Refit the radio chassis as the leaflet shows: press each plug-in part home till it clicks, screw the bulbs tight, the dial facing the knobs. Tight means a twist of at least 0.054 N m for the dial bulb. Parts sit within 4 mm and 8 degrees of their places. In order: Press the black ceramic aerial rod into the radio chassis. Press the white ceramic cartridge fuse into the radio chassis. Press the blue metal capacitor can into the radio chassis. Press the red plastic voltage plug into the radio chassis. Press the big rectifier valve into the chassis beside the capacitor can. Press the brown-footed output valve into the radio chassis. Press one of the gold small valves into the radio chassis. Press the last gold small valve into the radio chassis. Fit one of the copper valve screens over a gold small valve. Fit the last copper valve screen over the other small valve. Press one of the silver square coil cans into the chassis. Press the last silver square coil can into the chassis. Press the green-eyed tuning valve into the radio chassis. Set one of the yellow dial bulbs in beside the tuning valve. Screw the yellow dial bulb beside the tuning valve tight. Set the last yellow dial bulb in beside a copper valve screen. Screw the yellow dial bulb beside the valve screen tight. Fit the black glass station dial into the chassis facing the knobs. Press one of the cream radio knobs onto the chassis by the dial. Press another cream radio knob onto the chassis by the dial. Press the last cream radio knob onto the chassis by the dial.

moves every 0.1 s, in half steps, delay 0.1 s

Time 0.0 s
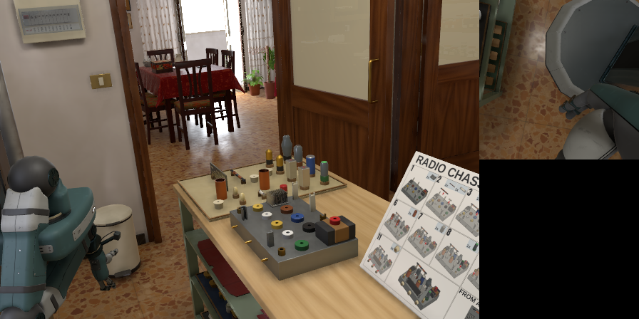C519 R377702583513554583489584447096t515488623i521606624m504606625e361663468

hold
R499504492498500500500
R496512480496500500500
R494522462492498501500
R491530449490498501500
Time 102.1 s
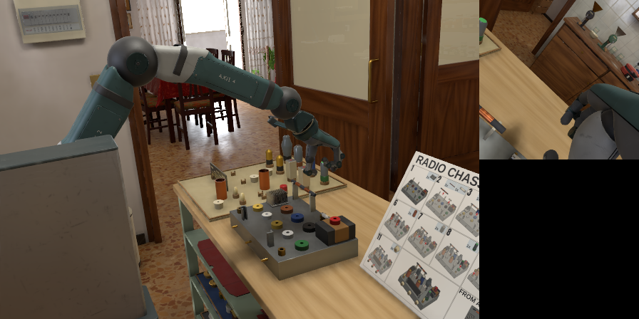C519 R549605521499600500592501539030t517516612i516580615m506543582e449520474

Rt498473512i504525509m498555544
Rt500479504i505515502m499553528
Rt498489499i503506499m500536507
Rt499496499m500518500
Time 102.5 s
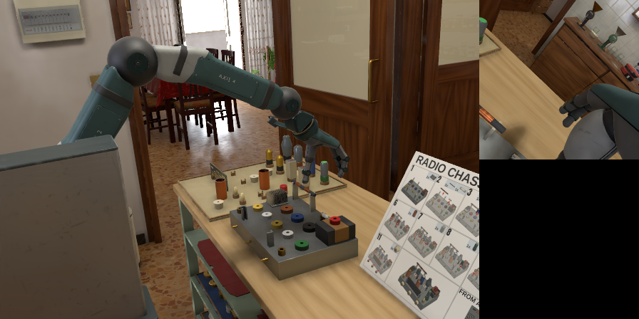C519 R549605521499600500592501539096t517490624i521605624m504597626e449520474

hold
Rt499499500
hold
hold
hold
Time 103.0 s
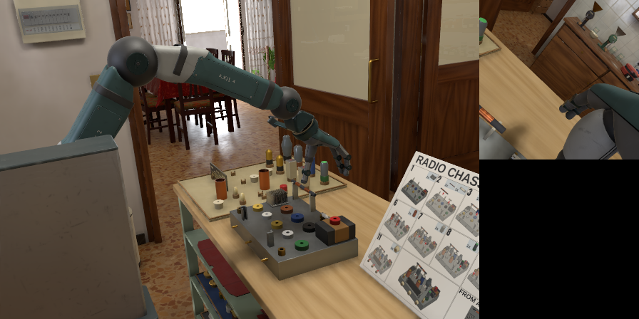C519 R549605521499600500592501539096t515488623i521606624m504606626e449520474

B505500500
B513500500
B523500500
B532500500
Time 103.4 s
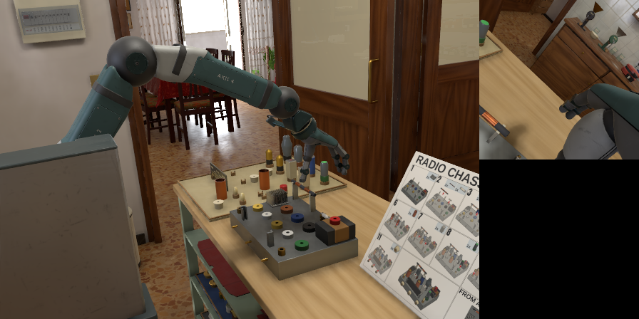C519 R547605526499600500592501539096t515488623i521606624m504606626e447520479

B540500500
B548500500
B554500500
B560500500
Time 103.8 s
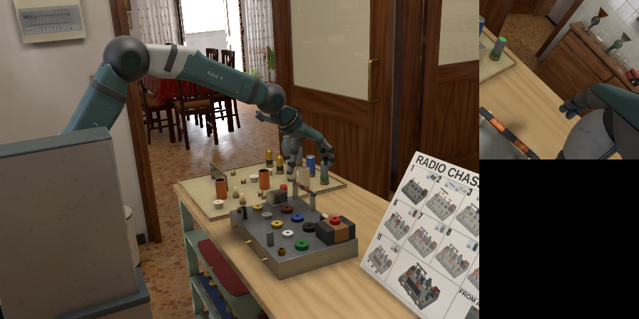C519 R539605544499600500592501539096t515488623i521606624m504606626e439520497

B564500501
B568500501
B569500500
B569500500
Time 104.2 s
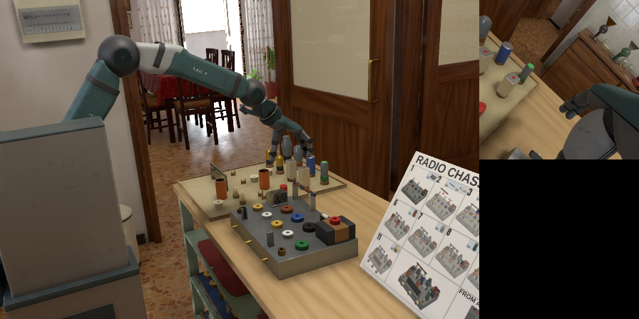C519 R528605571499600500592501540096t515488623i521606624m504606626e428520524

R501500498 B569500500
B566500501
B563500500
B558500500
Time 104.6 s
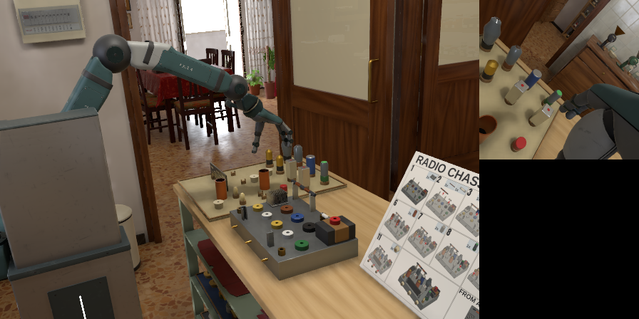C519 R516605598500600500592501540096t515488623i521606624m504606626e416520550

B551500500
B544500501
B536500500
B528500500
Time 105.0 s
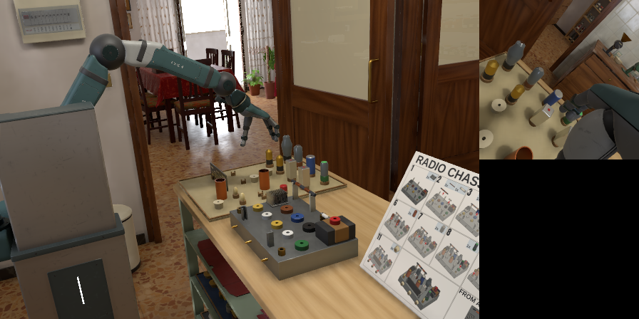C519 R509605616500600500592501540096t515488623i521606624m504606626e408520568

B518500500
B509500500
hold
hold
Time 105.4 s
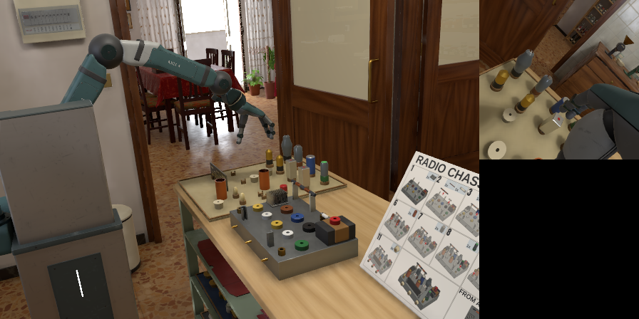C519 R507605620499600500592501540096t515488623i521606624m504606626e406520573

hold
hold
hold
R499500502 B500500499
R497500503 B500500497
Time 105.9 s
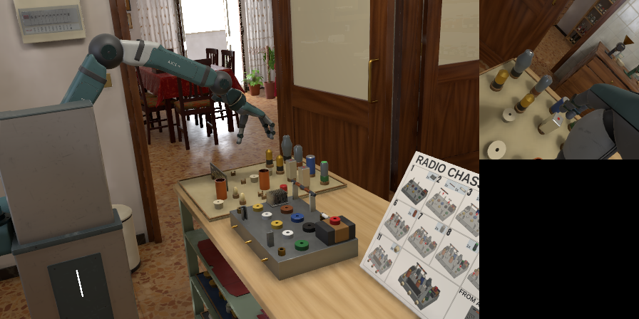C519 R507605620499600500592501540096t515488623i521606624m504606626e407520573

R497500505500498500500 B500500495
R496500507 B501500493
R494500509500498500500 B501500491
R493500511500498500500 B501500489
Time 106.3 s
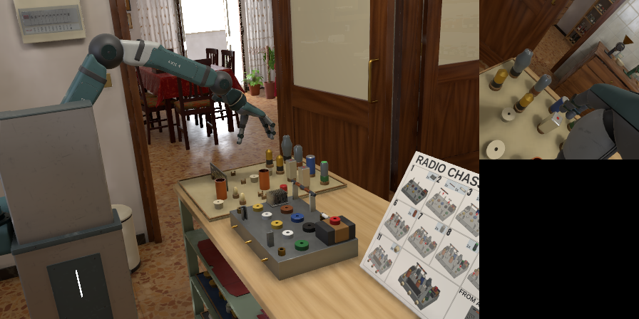C519 R507605619499600500592501539096t515488623i521606624m504606626e407520573

R493498513500498500500 B501500488
R490500516500496500500 B501500486
R487500522500494500500 B501500485
R485500523500494500500 B501500484
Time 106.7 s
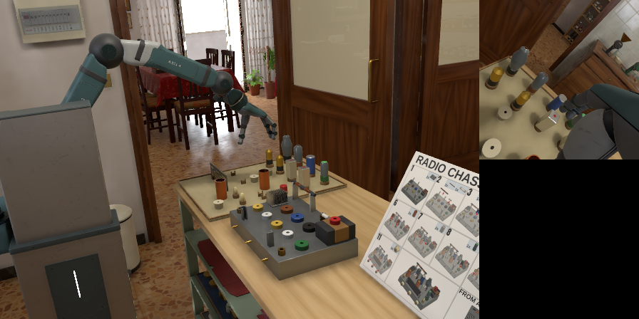C519 R508605617500600500593500538096t515488623i521606624m504606626e407520573

R484500527500494500500 B501500482
R482500529500494500500 B502500481
R480500531500494500500 B502500480
R480500535500494500500 B502500479
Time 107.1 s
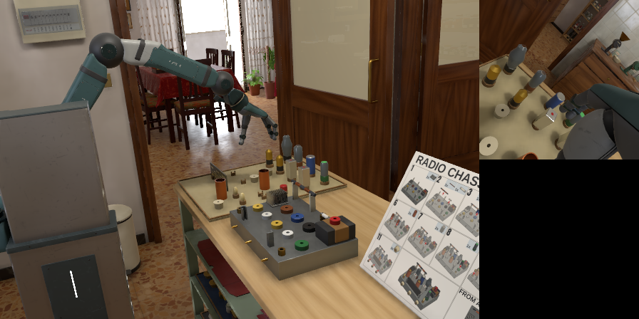C519 R509605616500600499593500537096t515488623i521606624m504606626e407519573

R481500536500492500500 B501500478
R479500538500492500500 B501500477
R478500540500492500500 B502500476
R476500544500492500500 B502500476
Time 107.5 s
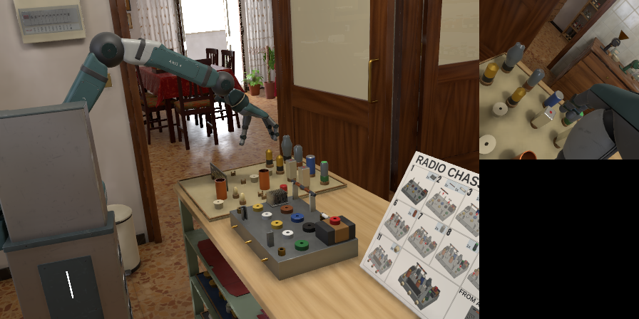C519 R510605615500600499593500536096t515488623i521606624m504606626e408519573

R475500546500490500500 B502500476
R474498545500490500500 B502500476
R474498545500490500500 B502500475
R473500548500490500500 B502500476
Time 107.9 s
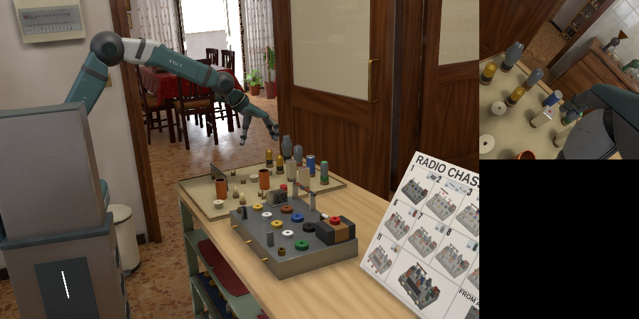C519 R510605615500600499593500536096t515488623i521606624m504606626e408518573

R474500546500492500500 B502500476
R473500547500492500500 B502500476
R474500545500490500500 B502500476
R474500544500490500500 B501500478
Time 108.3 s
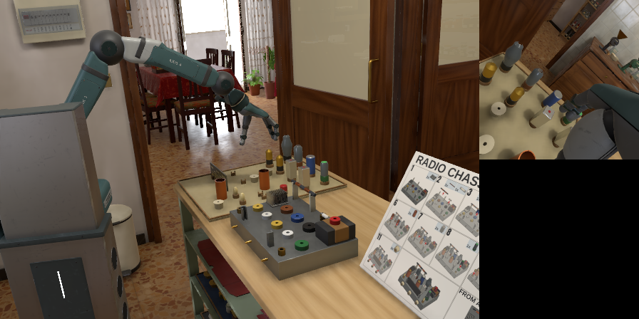C519 R509605615500600499593500536096t515488623i521606624m504606626e408518574

R475500544500492500500 B501500479
R476500542500492502500 B502500479
R476500543500492502500 B502500480
R479500541500492500500 B501500481
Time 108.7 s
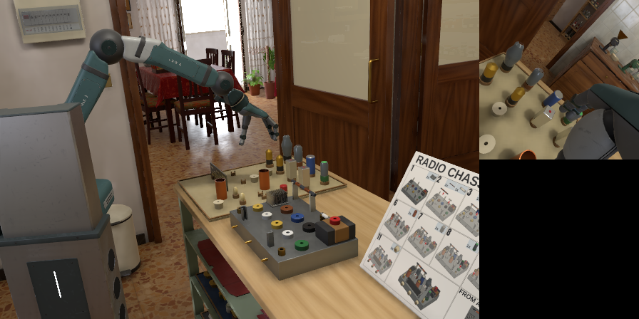C519 R509605615500600499593501536096t515488623i521606624m504606626e408517574

R479500537500492500500 B501500483
R479500536500492500500 B501500484
R480500538500492500500 B501500486
R483500531500494500500 B501500487
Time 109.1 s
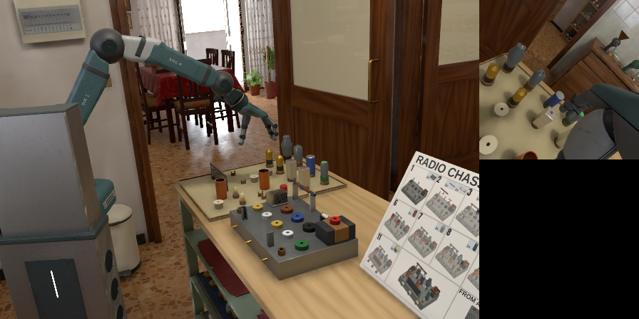C519 R509605617500600499593501537096t515488623i521606624m504606626e408517575

R485500527500494500500 B501500489
R487500525500494500500 B501500490
R488500523500496500500 B501500492
R488500521500496500500 B501500494
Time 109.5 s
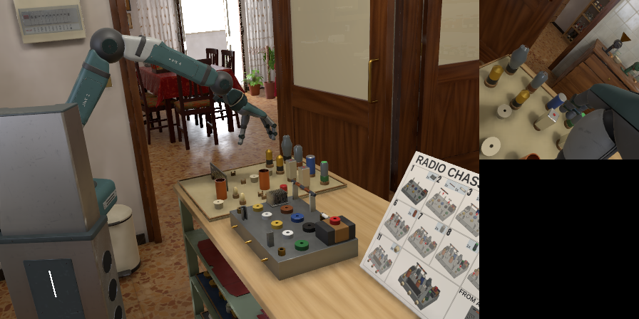C519 R508605618500600499593501538096t515488623i521606624m504606626e408516575

R489498517 B500500496
R493498514500498500500
R494500510
R496500509500498500500
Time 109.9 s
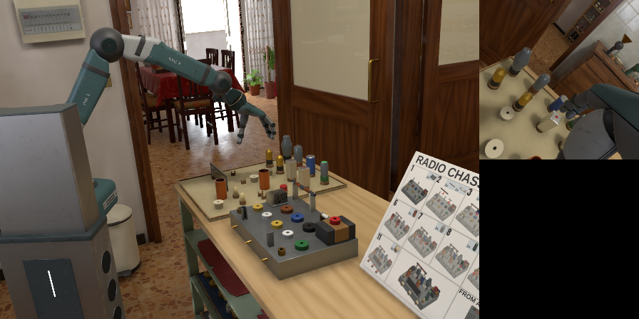C519 R507605620500600499592501539096t515488623i521606624m504606626e407516576

R497500507
hold
hold
B500500500
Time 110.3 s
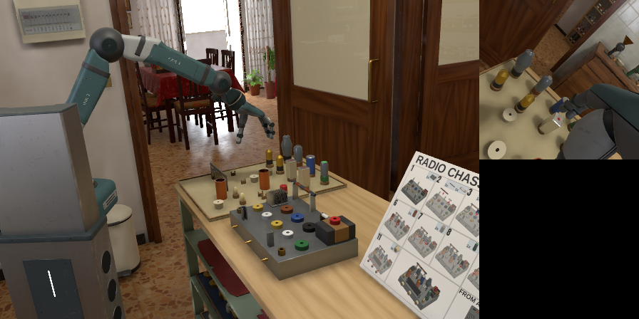C519 R507605621500600499592501539096t515488623i521606624m504606626e407516576

B501500494
B502500484
B503500472
R501500498 B505500460
